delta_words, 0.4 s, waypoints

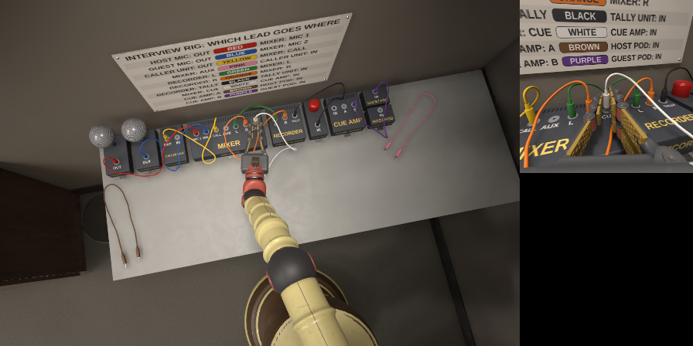R -23 1211 437, 1 6 100, 100 0 -1, 12. Base. Camera 1294, -1 98 21, 100 1 0

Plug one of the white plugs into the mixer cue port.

R right 1 down 18 near 4 tipnear 2 close 12 B500500500
